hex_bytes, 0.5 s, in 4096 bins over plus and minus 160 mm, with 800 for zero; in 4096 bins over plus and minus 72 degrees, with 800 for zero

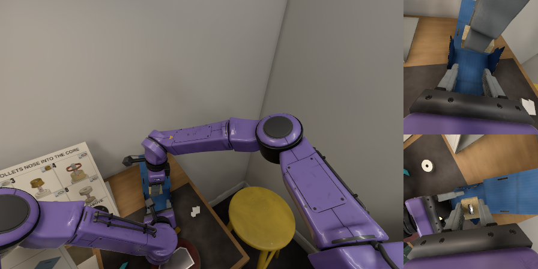R -174 577 389, -20 98 -6, -28 0 96, 35. L -159 650 358, -24 54 81, 96 0 28, 56. Base. Camera 669, 0 64 77, 100 0 0

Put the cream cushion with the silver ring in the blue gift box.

767827AB3800800800A9E800800800800800800672800800800
